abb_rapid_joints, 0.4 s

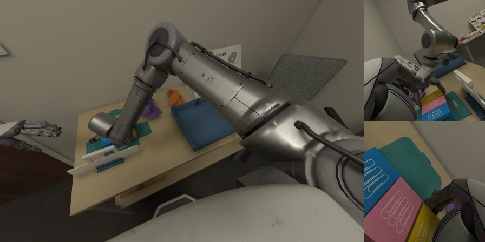R joints 104 8 -118 98 58 -68 116, 591 115 33, 3 -27 -96, 99 10 0, 88, tips 10 -2 134, 27 102 136, 8 102 136, -11 47 60. L joints 32 71 -21 81 141 -88 -72, 546 401 152, -12 -50 -86, -10 86 -49, 104, tips 9 10 133, 25 -112 135, 6 -112 136, -11 -113 131. Torso joints 674. Base. Camera 127 -24 587, 59 -23 -78, -36 -93 0
T_ROB_R: MoveAbsJ [103.9,7.7,-118.3,98.3,58.4,-68.3,116.0], vmax, fine, tool0;
T_ROB_R: g_MoveTo 88.0;
T_ROB_R: Set_thumb [9.9,-2.4,133.7];
T_ROB_R: Set_index [26.7,101.8,136.4];
T_ROB_R: Set_middle [7.9,101.9,136.0];
T_ROB_R: Set_ring [-11.2,46.6,60.4];
T_ROB_L: MoveAbsJ [32.2,70.9,-21.3,80.5,141.1,-88.4,-71.7], vmax, fine, tool0;
T_ROB_L: g_MoveTo 103.7;
T_ROB_L: Set_thumb [8.7,10.2,132.9];
T_ROB_L: Set_index [24.8,-112.4,134.9];
T_ROB_L: Set_middle [6.4,-112.3,135.8];
T_ROB_L: Set_ring [-11.4,-113.2,131.3];
Set_torso [674.3];
Set_base [0.0,0.0,0.0];

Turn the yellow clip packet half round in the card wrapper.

T_ROB_R: MoveAbsJ [103.9,7.6,-118.3,98.1,58.4,-68.2,115.8], vmax, fine, tool0;
T_ROB_R: g_MoveTo 81.0;
T_ROB_R: Set_thumb [8.9,-7.6,133.7];
T_ROB_R: Set_index [25.4,97.7,137.4];
T_ROB_R: Set_middle [7.6,110.8,135.9];
T_ROB_R: Set_ring [-11.3,46.6,60.3];
T_ROB_L: MoveAbsJ [32.2,70.8,-21.4,80.4,141.1,-88.5,-71.8], vmax, fine, tool0;
T_ROB_L: Set_thumb [9.3,9.7,133.5];
T_ROB_L: Set_index [24.9,-112.5,134.8];
T_ROB_L: Set_middle [6.4,-112.0,135.1];
Set_base [0.1,-0.1,0.0];
